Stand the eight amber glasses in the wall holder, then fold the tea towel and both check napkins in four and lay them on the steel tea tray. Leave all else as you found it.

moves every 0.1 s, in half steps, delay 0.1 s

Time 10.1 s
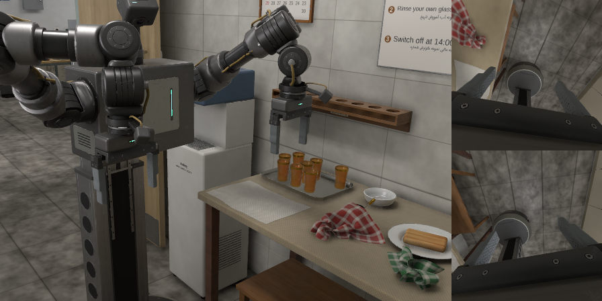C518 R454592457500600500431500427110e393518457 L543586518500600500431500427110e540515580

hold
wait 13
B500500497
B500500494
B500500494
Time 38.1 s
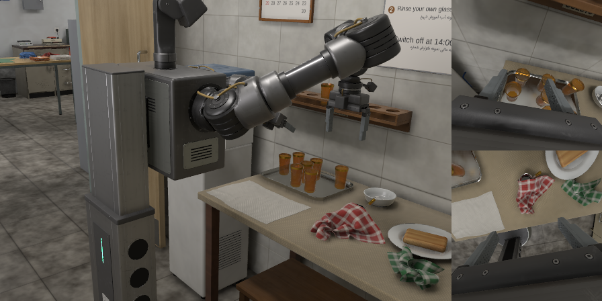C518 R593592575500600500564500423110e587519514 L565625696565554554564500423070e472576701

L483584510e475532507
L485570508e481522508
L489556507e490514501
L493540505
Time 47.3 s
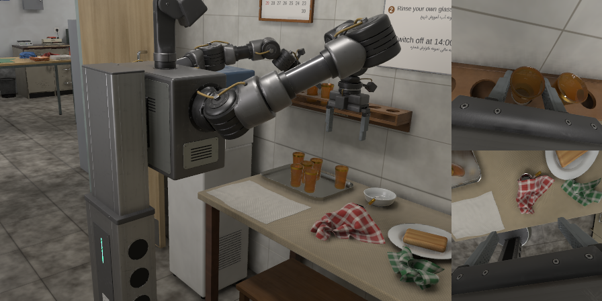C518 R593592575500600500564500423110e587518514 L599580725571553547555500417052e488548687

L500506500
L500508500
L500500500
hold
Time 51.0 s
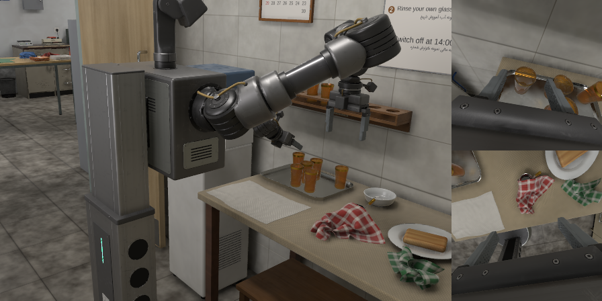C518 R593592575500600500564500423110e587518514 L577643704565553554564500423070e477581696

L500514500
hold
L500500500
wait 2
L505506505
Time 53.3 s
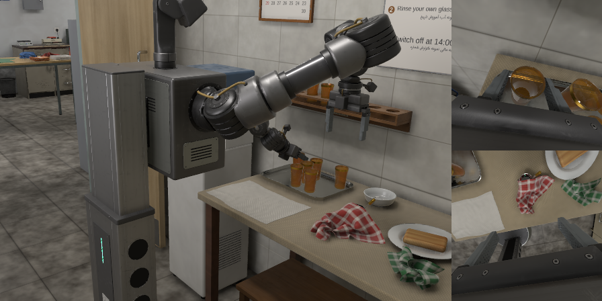C518 R593592575500600500564500423110e587518514 L586657711565553554564500423064e484588688

hold
L500500500500500500497
hold
L500500498500500500497
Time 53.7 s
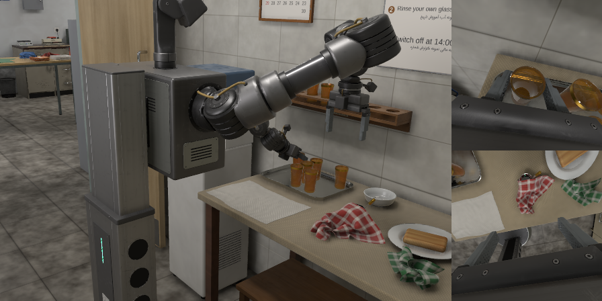C518 R593592575500600500564500423110e587518514 L586657711565553554564500423058e484588688

hold
L500500500500500500497
hold
L500500500500500500497
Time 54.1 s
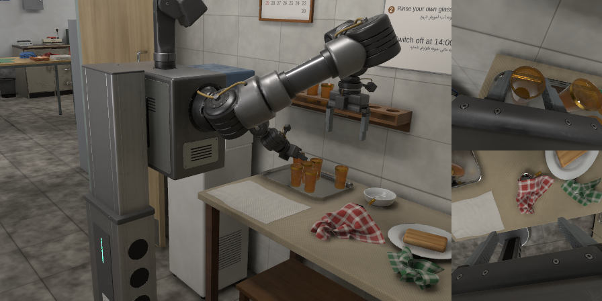C518 R593592575500600500564500423110e587518514 L586657711565553554564500423053e484588688

hold
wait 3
L498490500
L498478500
L498462502
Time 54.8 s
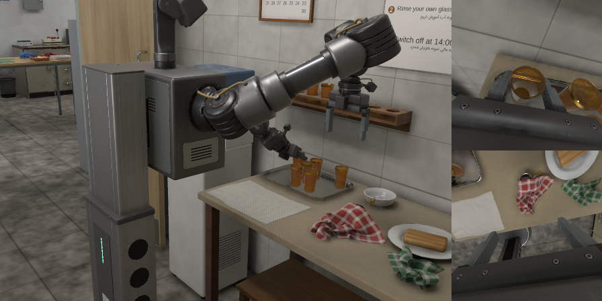C518 R593592575500600500564500423110e587518514 L586655711565553554564500423053e484587689

L496452497e494468515
L489440492e489460521
L483428488e482454526
L478418485e478452527
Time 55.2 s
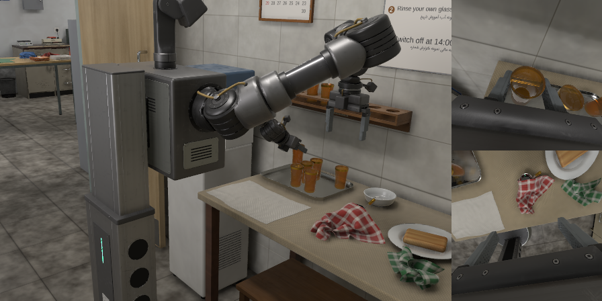C518 R593592575500600500564500423110e587518514 L584645710565553554564500423053e482582692

L476410485
L475406491
L478404501e479452521
L478404511e481448520
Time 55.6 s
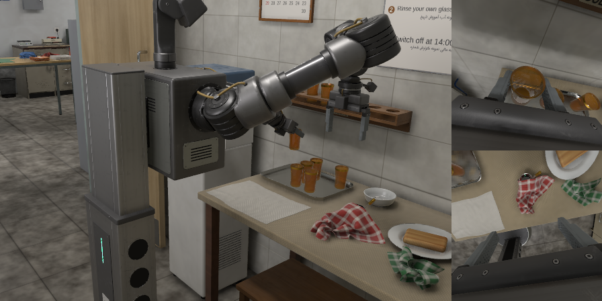C518 R593592575500600500564500423110e587518514 L579627708565553554563500423053e477573697

L482404518e482450516
L481402522e482448514
L481406522e483446510
L479404521e483442508
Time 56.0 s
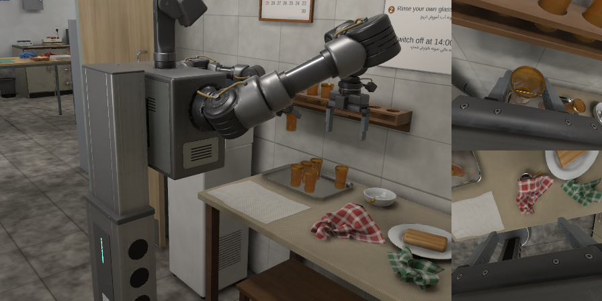C518 R593592575500600500564500423110e587518514 L575604712565553554564500423053e472559701

L481404520e479446505
L481404520e479446503
L481406520e484446500
L486408526e482450498
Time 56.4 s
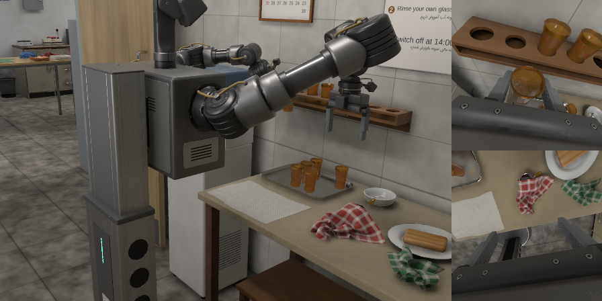C518 R593592575500600500564500423110e587518514 L571587716566553554563500423053e469551702

L495410536e489452494
L517432551e504466488
L538456564e520482483
L550484565e533498478
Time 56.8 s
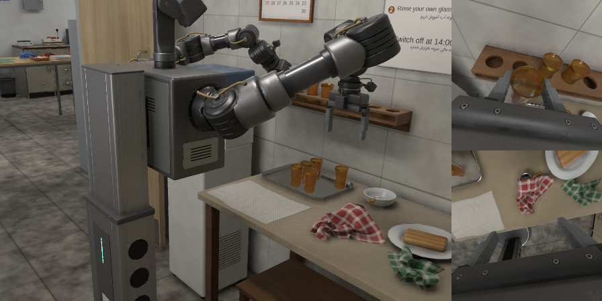C518 R593592575500600500564500423110e587518514 L574570726565553554564500423053e469541700

L553500559502500498500e539506477
L546508550
L537506539
L527506528
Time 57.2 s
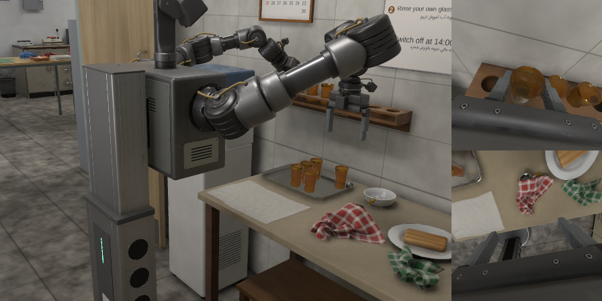C518 R593592575500600500564500423110e587518514 L584570737565553554564500423053e477542695

L518504518
L511502510
hold
hold
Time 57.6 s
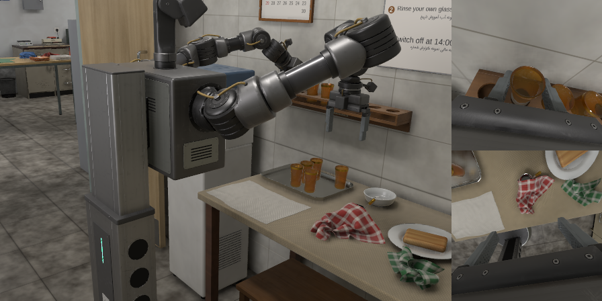C518 R593592575500600500564500423110e587518514 L586571740566553554564500423053e480543693

hold
L498502500
L500508500
L500510500
L500512500
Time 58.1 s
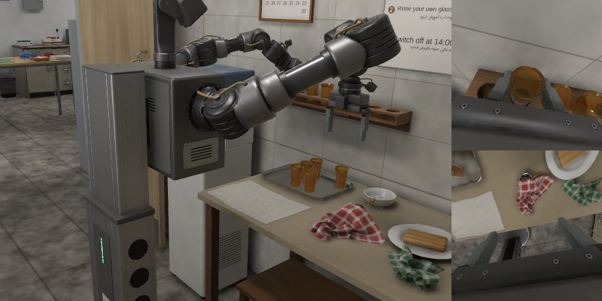C518 R593592575500600500564500423110e587518514 L586572740566553554564500423053e480543693

L500512500
L500512500
L498510500
L498510500
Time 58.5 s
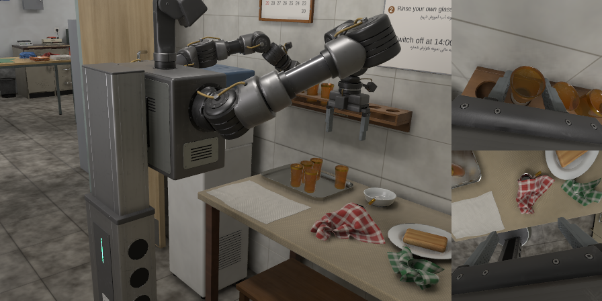C518 R593592575500600500564500423110e587518514 L586575740566553554564500423053e479545694

L500510500
L500512500
L500512498
L498510500
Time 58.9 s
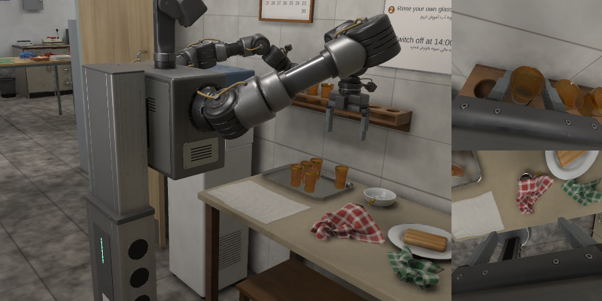C518 R593592575500600500564500423110e587518514 L586578740566553554564500423053e479547694

L498508500
L500508500
L500506500
L500506498
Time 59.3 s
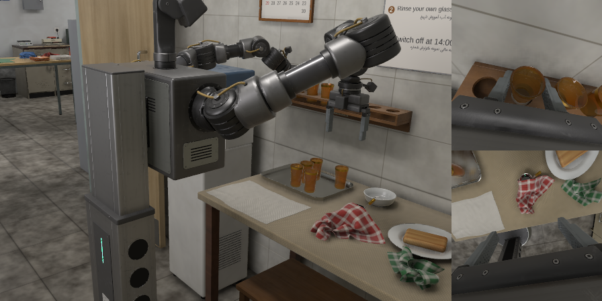C518 R593592575500600500564500423110e587518514 L586579740566552554564500423053e479548695

L498504498
L498504500
L500504500
L500506500
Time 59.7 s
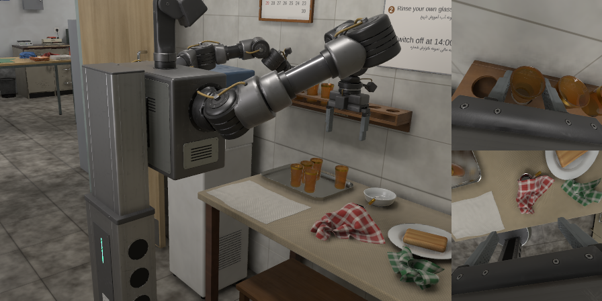C518 R593592575500600500564500423110e587518514 L586580740566552554564500423053e479549695

L500506500
L500500500
hold
hold
hold
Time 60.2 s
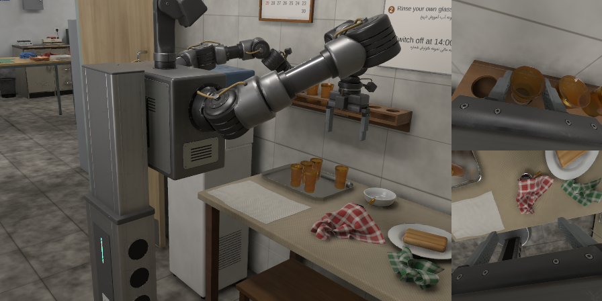C518 R593592575500600500564500423110e587518514 L586580740566552554564500423053e479549695

hold
hold
L500500500500500500509
hold
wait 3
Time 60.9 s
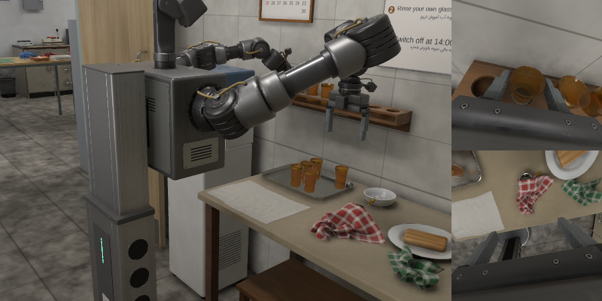C518 R593592575500600500564500423110e587518514 L586580740566552554564500423062e479549695

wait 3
Le500510502
Le501530506
Le501540506
Le501542504
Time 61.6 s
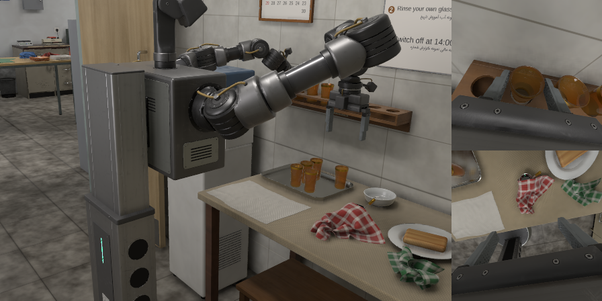C518 R593592575500600500564500423110e587518514 L586580739566553554564500423062e479551695

L500500500e504542503
Le504544501
Le504544499
Le506542499
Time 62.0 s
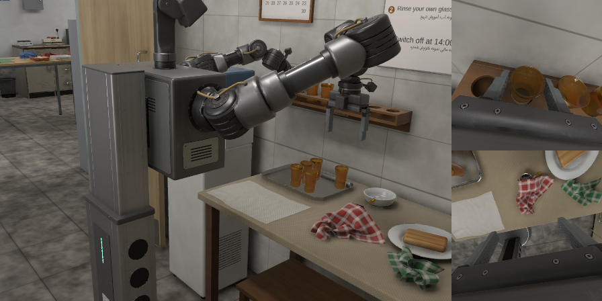C518 R593592575500600500564500423110e587518514 L586580739566553554564500423062e480562696

Le507548493
Le509550493
Le510548489
Le510542487
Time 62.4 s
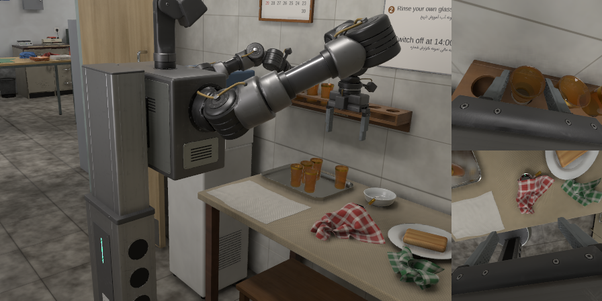C518 R593592575500600500564500423110e587519514 L586581740566553554563500423062e481569695

Le512540483
Le513546481
Le515542480
Le515538478
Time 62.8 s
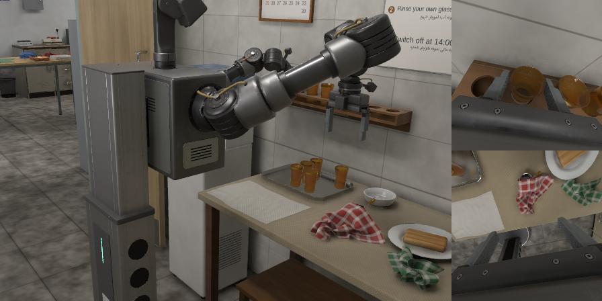C518 R593592575500600500564500423110e587518514 L586581739566553554563500423062e484580690

Le515538476
Le516536474
Le518530474
L498498500e517524476
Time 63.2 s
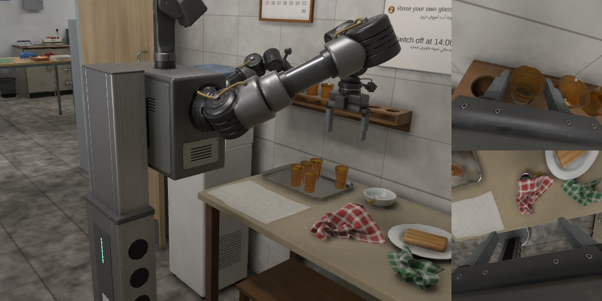C518 R593592575500600500564500423110e587518514 L586580740566553554563500423062e488587685

L493498493e508524483
L485494488
L475490478
L465486471
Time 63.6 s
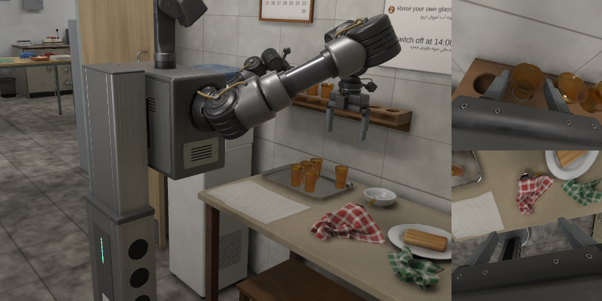C518 R593592575500600500564500423110e587518514 L583579737566552554564500423062e488593683

L455488458
L451492447
L452512435
L460532424
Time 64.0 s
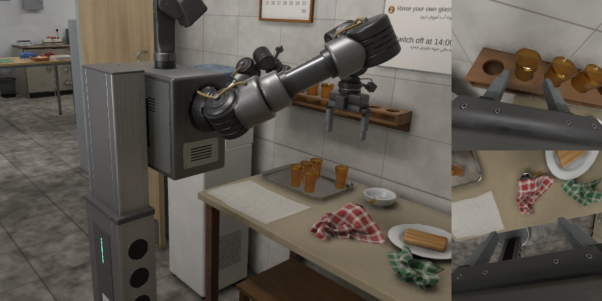C518 R593592575500600500564500423110e587518514 L573578727566552554564500423062e486604678

L467544417
L467548417
L467548417
L467548417
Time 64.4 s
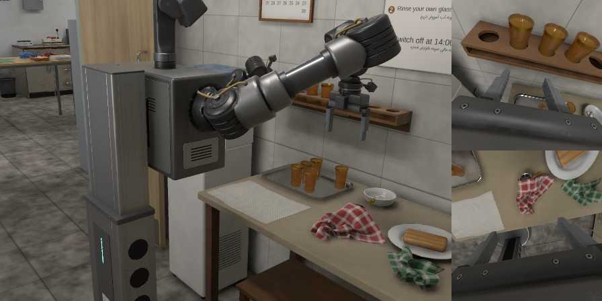C518 R593592575500600500564500423110e587518514 L567587712566552554564500423062e483615673

L469550417
L471552417498500502500
L476558420
L484564423
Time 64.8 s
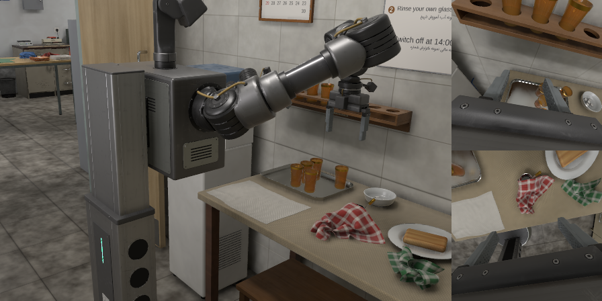C518 R593592575500600500564500423110e587518514 L560598693565553554564500423062e474628668

L493574429
L502578436
L514582443
L521586450
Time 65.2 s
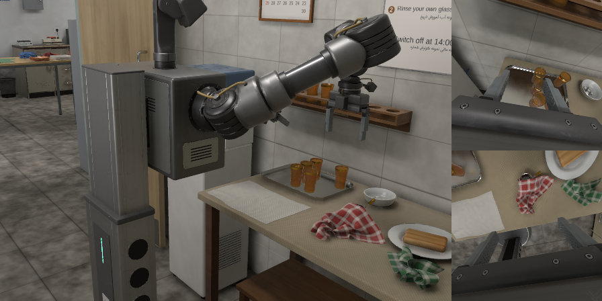C518 R593592575500600500564500423110e587518514 L559614679565553554564500423062e466629675

L524590455
L526592457
L525586463
L523578467
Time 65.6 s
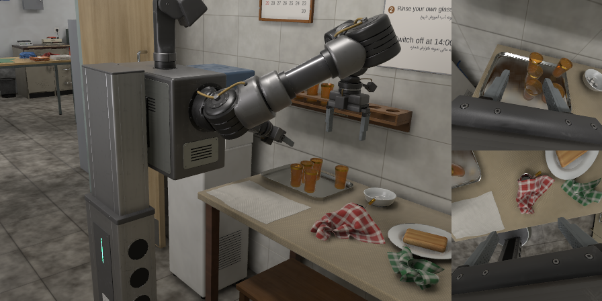C518 R593592575500600500564500423110e587518514 L564630671565553555564500423062e466623682

L520566472
L515554476
L511540481
L508526489
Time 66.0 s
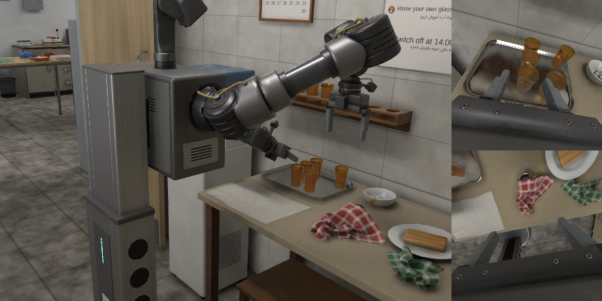C518 R593592575500600500564500423110e587518514 L568644665565553554564500423062e472615684

L503516494
hold
L500500500
hold
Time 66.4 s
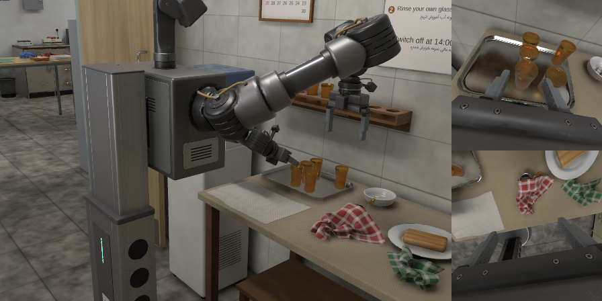C518 R593592575500600500564500423110e587518514 L568646664565553554564500423062e472614684

hold
L505506505
L511514510
L520522517
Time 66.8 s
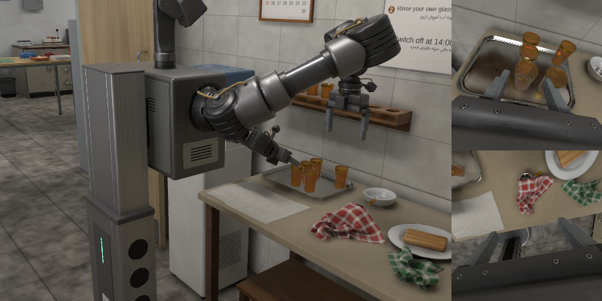C518 R593592575500600500564500423110e587518514 L569647665565553554564500423062e473614684

L525530522
L527534524
L527534522
L522526517
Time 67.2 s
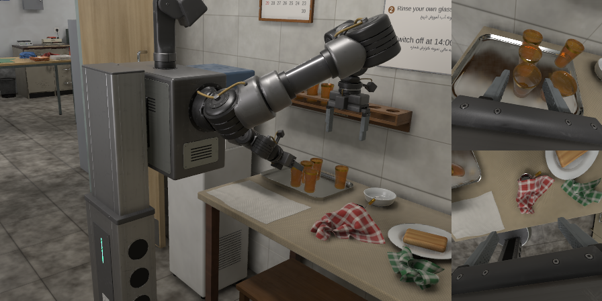C518 R593592575500600500564500423110e587518514 L574653670565553554564500423062e475612684

L514518514
L507508507
L502502502
hold
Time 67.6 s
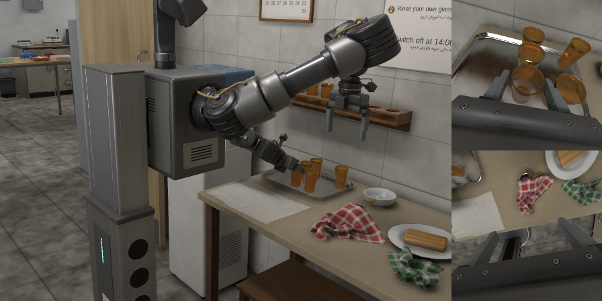C518 R593592575500600500564500423110e587518514 L577656672565553554564500423062e477611683

hold
L500500500502500500497
hold
L500500500500500500497
hold
L500500500500500500497
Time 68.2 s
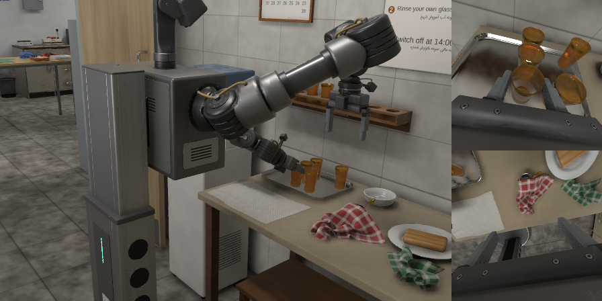C518 R593592575500600500564500423110e587518514 L577656672565553554564500423056e477610683

hold
L500498500500500500497
hold
hold
hold
